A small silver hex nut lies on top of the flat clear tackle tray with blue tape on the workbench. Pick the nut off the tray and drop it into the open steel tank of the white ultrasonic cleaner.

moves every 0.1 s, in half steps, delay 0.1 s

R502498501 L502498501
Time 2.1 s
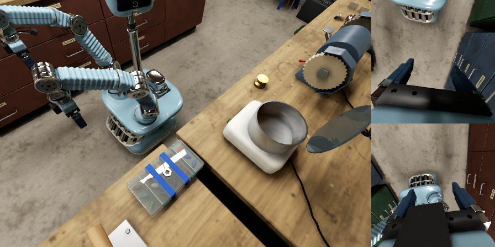C559 R331675425500600501428499570094e371657482 L404676353501600500570499429094e462658389

R502494501 L501492502
R501482502e501486498 L501482502e498486499
R499468502e500468500 L499468502e500468500
R501454502e498456499 L500454500e500456500
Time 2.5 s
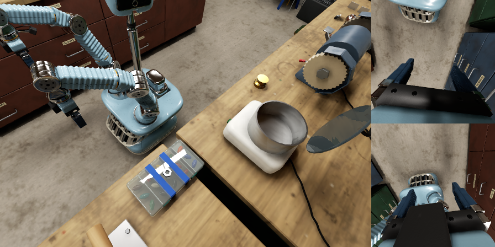C559 R331674425500600501428499570094e371656482 L404675353501600500570499429094e462658389

R499444502e498456493 L502444501e494456498
R502442501e499458489 L501444502e493456504
R502450501e499458496 L499450502e495456503
R502454501e501458498 L500454500e498456499
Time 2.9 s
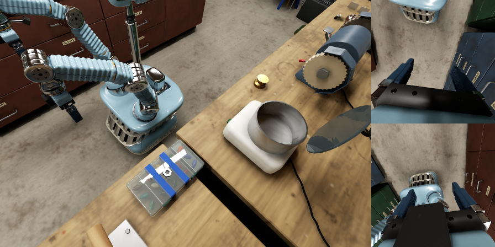C559 R331662425500600501428500570094e371647481 L404663353501600500570500429094e461648390

R499454502e501456498 L502452501e500456500
R502454501e501456498 L502452501e500456500
R501452502e500456500 L501452502e501456498
R501452502e500456500 L502454501e501456498
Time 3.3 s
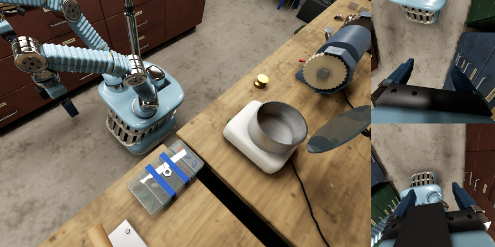C559 R331653425500600501428499570094e371637481 L404653353501600500570500429094e461638390

R501458502e499458502 L502458501e502458494
R502468501e500458508 L502466501e507458496
R500480500 L501480502
hold
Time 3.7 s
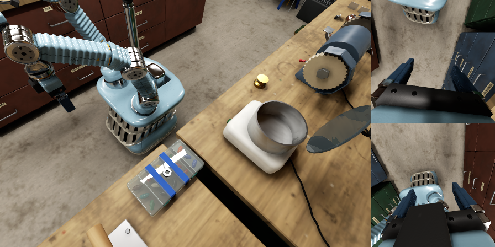C559 R331645425500600501428499570094e371628482 L404646353501600500571499429094e462629389

hold
hold
hold
L502496499
L516492488497508503500
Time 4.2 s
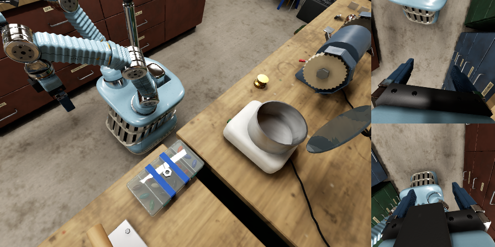C559 R331645425500600501428499570094e371627482 L404646353501600500570499429094e462628389

L536488475492516506500
L561482461488526507500
L577480449484532506500
L588480444481536503500
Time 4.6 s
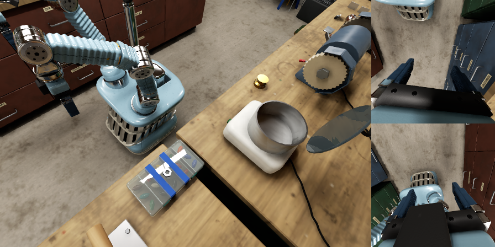C559 R331645425500600501428500570094e371627482 L411644348497600495562498422094e468628390

L591482442479536500500
L591482440478536496500
L589484442477534494491
L588484444476534489500
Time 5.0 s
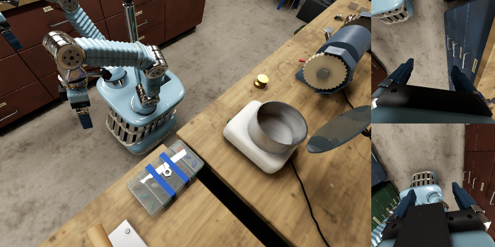C559 R331645425500600501428499570094e371627482 L432640334493598481536484408094e480628393

L590484446476534483486
L588484446477534479500
L589486442477532477491
L591490442479532471500
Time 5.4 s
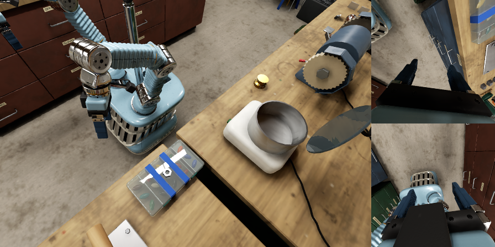C559 R331645425500600501428499570094e371627482 L450638322498594466509466406069e488629395

L593492443481532466491
L593494443484532460500
L595494441486532454500
L593498443491532450500
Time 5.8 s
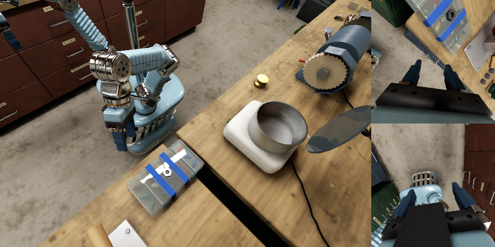C559 R331645425500600501428499570094e371627482 L467637311509589455481457412058e492629397

L587504448496530447500
L582508450501528444500
L575508454505524443500
L561508461510520449500
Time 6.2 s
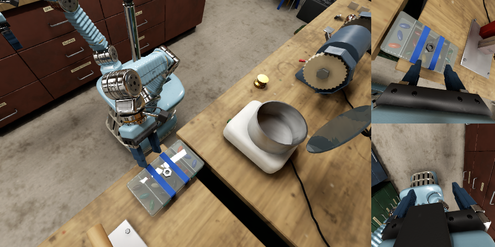C559 R331645425500600501428499570094e371627482 L488639298533579448444472422058e492630396

L544510469512516456500
L528508481511510468500
L515506490508506477500
L509502496504504487500
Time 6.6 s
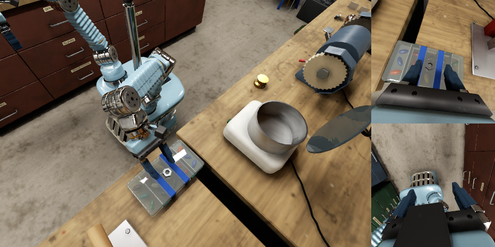C559 R331645425500600501428499570094e371627482 L497641292549572450431497427058e488630392

hold
L499496502500500500500
hold
hold
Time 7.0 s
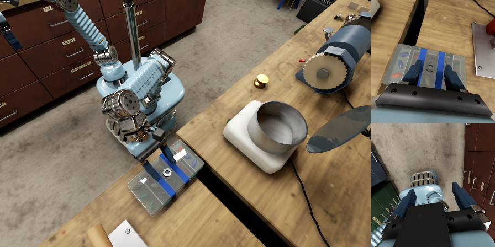C559 R331645425500600501428499570094e371627482 L498642291551571451430500428058e488630392

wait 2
L501494504
hold
L501494504
hold
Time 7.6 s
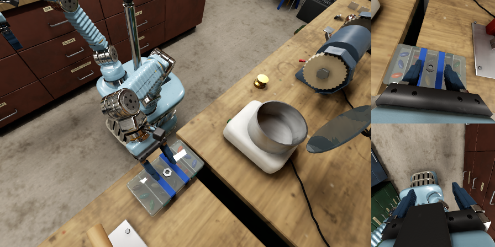C559 R331645425500600501428499570094e371627482 L498642292551571451431500428058e488630392

hold
L510504501500502500500
L519514499500504500500
L519518499498504499500
L511516499
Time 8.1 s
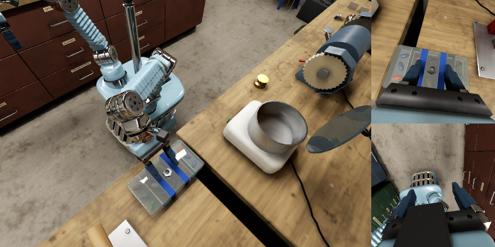C559 R331645425500600501428499570094e371627482 L500644291550571450429500429058e489630393

L504508501500502500500
hold
hold
L499496502500500500460
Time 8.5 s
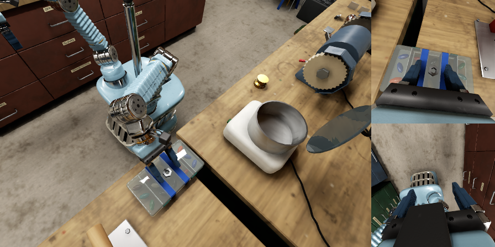C559 R331645425500600501428499570094e371627481 L501646291550570449429500430058e491630394

L499496502500500500460
L501496502500500500460
L501496502500500500460
hold
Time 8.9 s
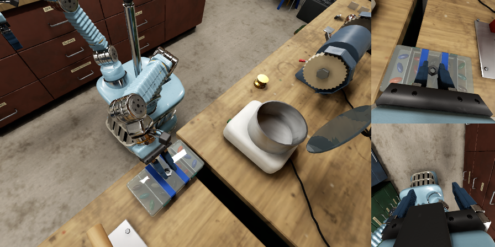C559 R331645425500600501428499570094e371627481 L501646291550570449429500430027e490630394

hold
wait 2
L501480502498500499500
L507464506
L522446517496498499500
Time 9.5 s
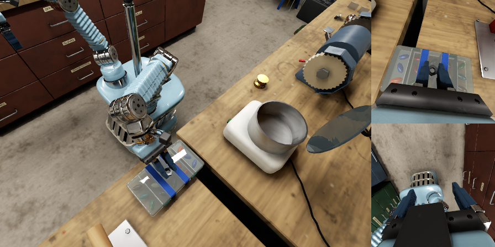C559 R331645425500600501428499570094e371627482 L501645291550570449429500430023e490630394

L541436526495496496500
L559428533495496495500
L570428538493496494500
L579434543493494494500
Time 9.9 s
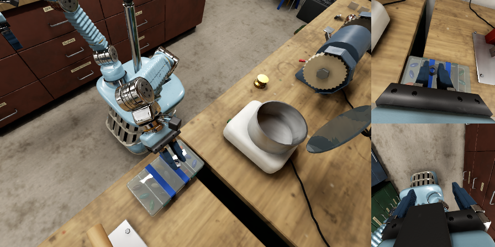C559 R331645425500600501428499570094e371627482 L509632295552568448430500429023e491630395

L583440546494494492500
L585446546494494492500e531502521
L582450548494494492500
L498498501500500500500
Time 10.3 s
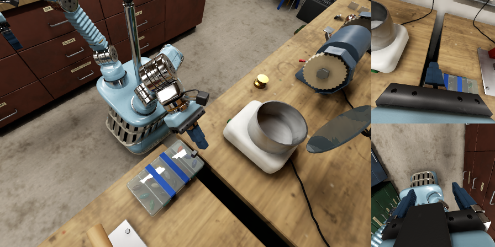C559 R331645425500600501428499570094e371627482 L524621303557564448432500427000e497630399

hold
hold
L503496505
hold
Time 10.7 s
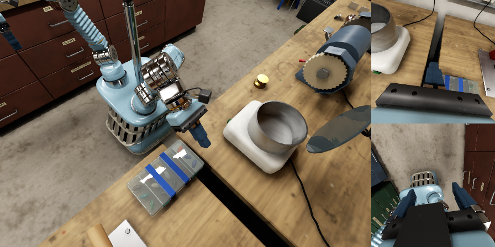C559 R331645425500600501428499570094e371627482 L526620304557563448433500426000e497630399

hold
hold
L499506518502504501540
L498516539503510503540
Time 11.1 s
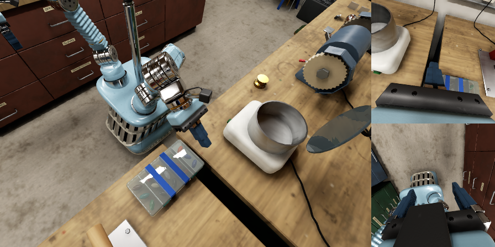C559 R331645425500600501428499570094e371627482 L526620304557563448433500426000e497630399

L497528563505516505540
L496540580505518505534
L497556586507520506500
L498568582507520506500
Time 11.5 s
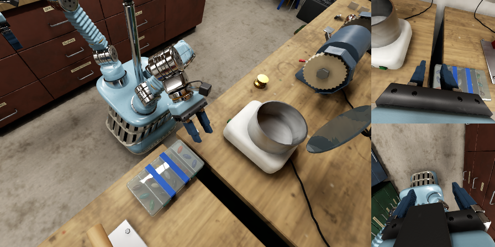C559 R331645425500600501428499570094e371627482 L525627316550566444425500433045e509634412

L500574568507516506500
L501568550507512506500
L499556533
L499540518
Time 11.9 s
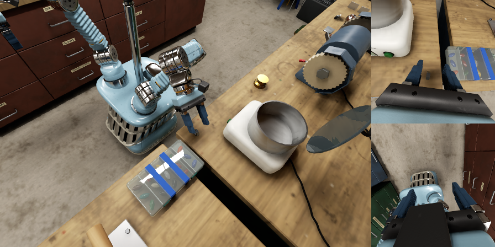C559 R331645425500600501428499570094e371627482 L525642330541569441418500443050e522643428

L498522508502502501500
hold
hold
L501496502
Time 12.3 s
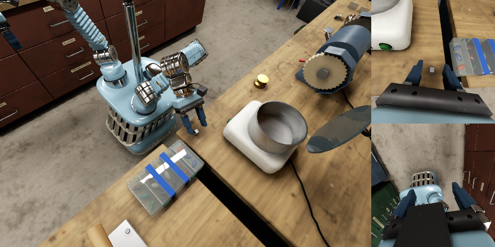C559 R331645425500600501428499570094e371627482 L525648332540570441417500444050e525645432

L501498502
L502506501
L500514500
L502520499499498502500
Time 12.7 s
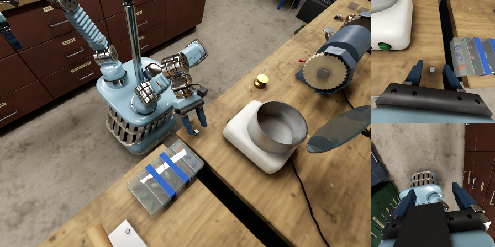C559 R331645425500600501428499570094e371627482 L525649332540570441417500444050e525645432

L504522499
L504520499
L502514501
L499506502
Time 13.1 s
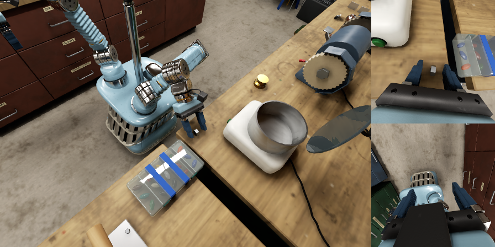C559 R331645425500600501428499570094e371627482 L526654331540571441418500443050e526647433

hold
hold
L499496502500502500460
L499496502500502500460
L499498502500500500460
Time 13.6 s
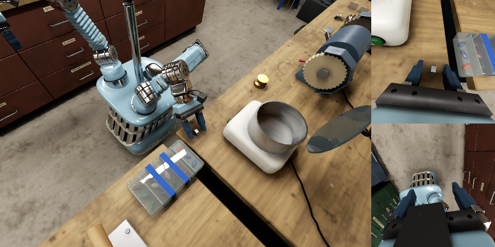C559 R331645425500600501428499570094e371627482 L525655331540571441417500444050e526647433

L499498502500500500468
hold
hold
hold
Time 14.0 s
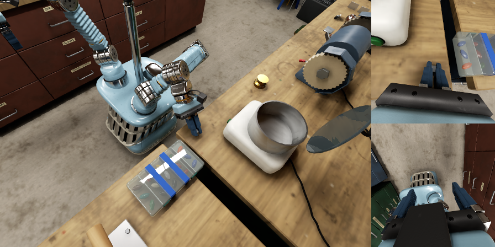C559 R331645425500600501428499570094e371627482 L525655331539571441417500444010e526647433

hold
L501482502
L506464502
L516440502499498498500
L527422501497494497500
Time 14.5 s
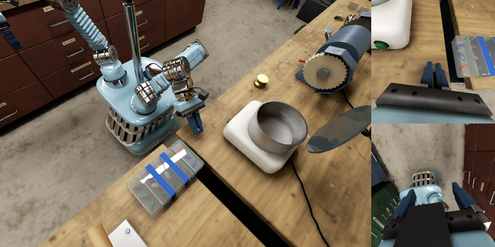C559 R331645425500600501428499570094e371627482 L526651331539571441417500444010e525646432

L539408502495492496500
L548404505493490494500
L557406505493490494500
L565410504491488493500e477482463
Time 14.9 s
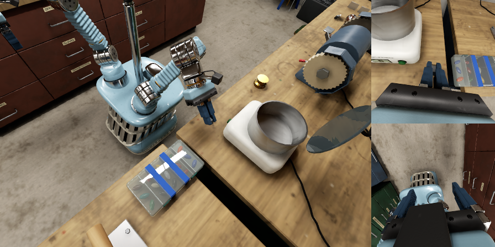C559 R331645425500600501428499570094e371627482 L535631331545568442420500439010e521641428

L574414502492486492500
L579420501492484492500
L585430499491482489500
L593442495491482489500
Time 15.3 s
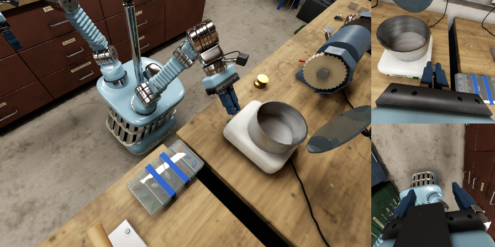C559 R331645425500600501428499570094e371627481 L551614331553563443427500432010e515637419

L603462489492480492500
L607482488494478492500
L600510491496478493500
L587534493497480495500
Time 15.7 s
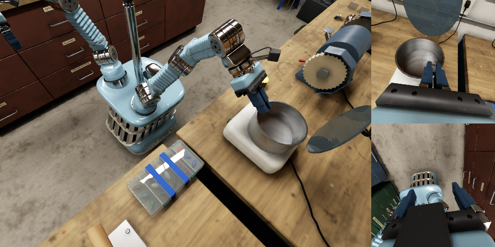C559 R331645425500600501428499570094e371627481 L572609329564558449437500422010e510635405

L568546494499482498500
L549544497500488500500
L532536498500492500500
L520528502499494502500
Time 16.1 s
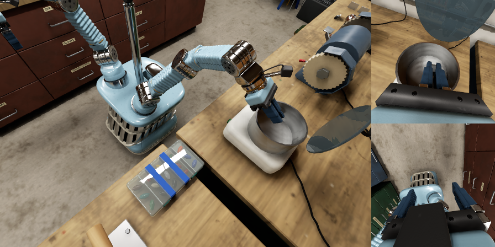C559 R331645425500600501428499570094e371627481 L585619327570557456446501416010e514638404

L512516503e515508506
hold
hold
hold
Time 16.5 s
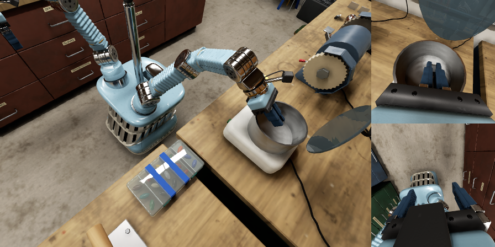C559 R331645425500600501428499570094e371627481 L587622327570557457448500415010e516639405

L499496502500500500532
hold
hold
hold
hold
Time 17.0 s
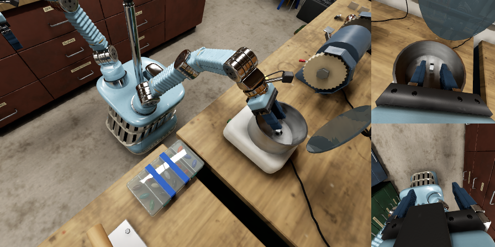C559 R331645425500600501428499570094e371627481 L587622327570557457448500415042e516639405

hold
L496490507500500500508
L486480513
L473466522500500500508
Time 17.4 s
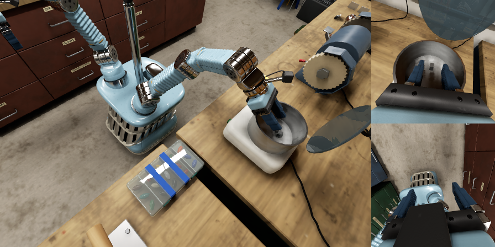C559 R331645425500600501428499570094e371627481 L587621327570557457448500415050e516639405

L460454532
L446448539500500500517
L436450544
L434458544502500501522
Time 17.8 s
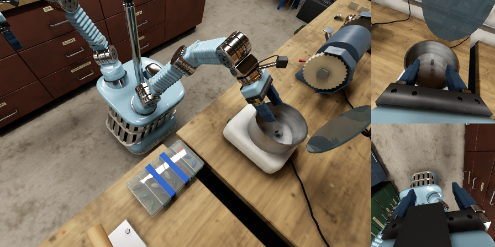C559 R331645425500600501428499570094e371627481 L580614332570557457448500415065e512636408

L440470544
L452480537500500500500
L465486528
L479492515
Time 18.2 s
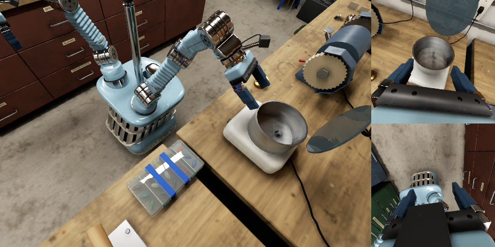C559 R331645425500600501428499570094e371627481 L567607340570557458448501415094e508633415

L490496507
hold
hold
hold
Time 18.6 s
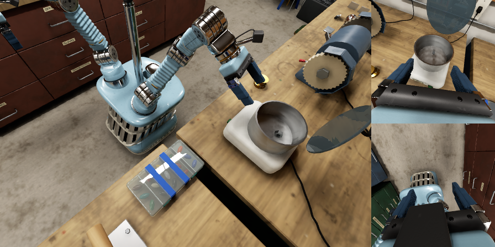C559 R331645425500600501428499570094e371627481 L563606343570557458448501415094e508633417

hold
hold
hold
hold
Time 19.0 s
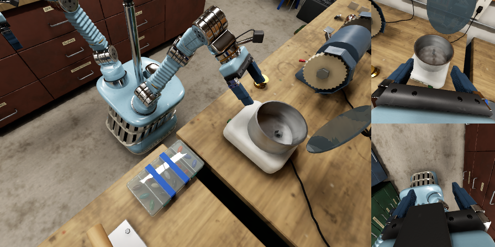C559 R331645425500600501428499570094e371627481 L563606343570557458448501415094e508633417

hold
hold
hold
hold
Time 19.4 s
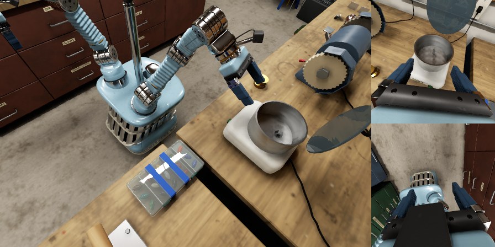C559 R331645425500600501428499570094e371627481 L563606343570557458448501415094e508633417

done
